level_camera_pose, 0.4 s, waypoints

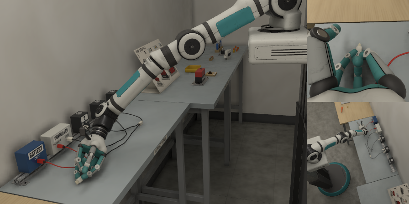R -289 590 979, -31 57 -76, -36 66 65, 58, tips 0 -74 147, -12 4 125, 9 14 148, 13 -17 93, -6 -5 145. Base. Camera 610, -2 33 94, 100 7 0
R428648495469557424464566565058t500500500i500500500m500500500r500500500l500500500 B500500500

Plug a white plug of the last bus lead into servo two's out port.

R429640501460548422477577559043i499500499m490491493l509506494
